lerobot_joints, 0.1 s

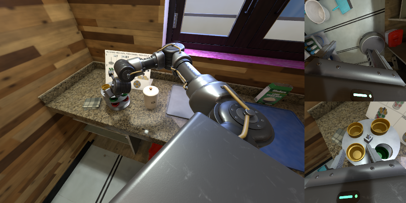R joints 91 36 -97 111 -61 -48 -30, 649 -195 165, 77 7 -64, 9 -100 0, 64. L joints -9 126 8 133 -63 23 144, 338 458 242, 0 0 -100, 0 -100 0, 110. Torso joints 729. Base. Head -43 47. Camera 108 -54 601, 50 -47 -73, -68 -73 0
{"right_j1.pos": 91.3, "right_j2.pos": 35.6, "right_j3.pos": -96.9, "right_j4.pos": 111.2, "right_j5.pos": -61.0, "right_j6.pos": -47.6, "right_j7.pos": -30.3, "right_grip.pos": 59, "left_j1.pos": -8.7, "left_j2.pos": 125.5, "left_j3.pos": 7.9, "left_j4.pos": 132.8, "left_j5.pos": -62.8, "left_j6.pos": 23.3, "left_j7.pos": 143.8, "left_grip.pos": 100, "t1.pos": 728.8, "forward.pos": 0.0, "left.pos": 0.0, "turn_left.pos": 0.0, "pan.pos": -43.1, "tilt.pos": 46.9}

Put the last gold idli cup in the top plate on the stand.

{"right_j1.pos": 93.4, "right_j2.pos": 36.5, "right_j3.pos": -96.0, "right_j4.pos": 112.7, "right_j5.pos": -63.9, "right_j6.pos": -45.8, "right_j7.pos": -28.2, "right_grip.pos": 59, "left_j1.pos": -8.6, "left_j2.pos": 125.5, "left_j3.pos": 7.9, "left_j4.pos": 132.9, "left_j5.pos": -62.9, "left_j6.pos": 23.3, "left_j7.pos": 143.9, "left_grip.pos": 100, "t1.pos": 728.8, "forward.pos": 0.1, "left.pos": 0.0, "turn_left.pos": 0.0, "pan.pos": -42.9, "tilt.pos": 47.0}
